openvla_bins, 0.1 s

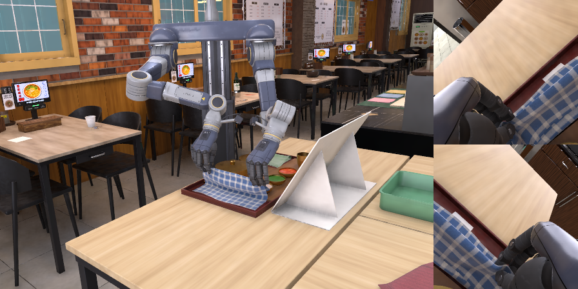R -29 88 1342, 6 95 32, -51 30 -80, 0, tips 16 43 122, 23 54 125, 4 51 124, -13 47 122, -27 49 109. L 133 119 1216, 6 95 31, 73 -26 64, 0, tips 15 -46 122, 22 -56 127, 3 -52 125, -13 -47 122, -28 -49 109. Base. Camera 547, -4 -96 -28

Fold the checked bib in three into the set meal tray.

126 131 128 130 129 126 0 128 128 128 128 128 128 128 128 128 128 128 128 128 128 128 126 131 128 131 129 125 0 128 128 128 128 128 128 128 128 128 128 128 128 128 128 128 128 128 128
